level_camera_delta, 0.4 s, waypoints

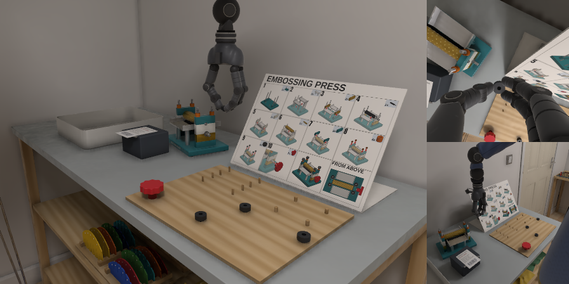R 35 207 1062, 0 100 0, 87 0 -49, 13, tips 0 -19 176, 15 16 178, -15 17 178. Base. Camera 389, 0 29 96, 100 0 0

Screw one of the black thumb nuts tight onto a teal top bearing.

R470484581501474500487t500506498i500495498m500495498 B500500500
